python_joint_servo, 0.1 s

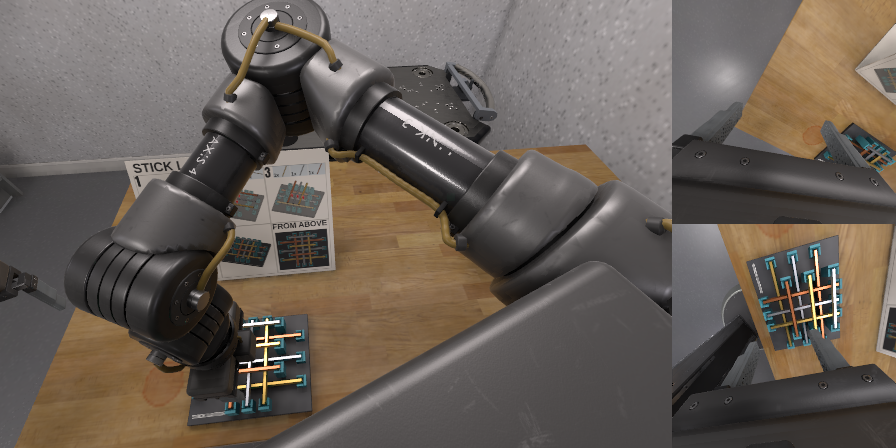R joints 100 -16 -104 119 -71 1 -25, 290 54 159, 0 0 -100, 94 -35 0, 70. L joints 95 47 -99 99 -84 2 141, 521 361 175, 0 0 -100, 0 -100 0, 110. Torso joints 741. Base. Head -26 52. Camera 118 -33 670, 55 -27 -79, -44 -90 0
right.servo_j([1.750, -0.285, -1.815, 2.082, -1.231, 0.011, -0.441])
right.gripper.move(0.070)
left.servo_j([1.653, 0.827, -1.732, 1.721, -1.463, 0.040, 2.462])
left.gripper.move(0.110)
torso.move(0.741)
base.move(0.000, 0.000, 0.000)
head.move(-0.454, 0.908)

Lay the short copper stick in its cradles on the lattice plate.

finish()
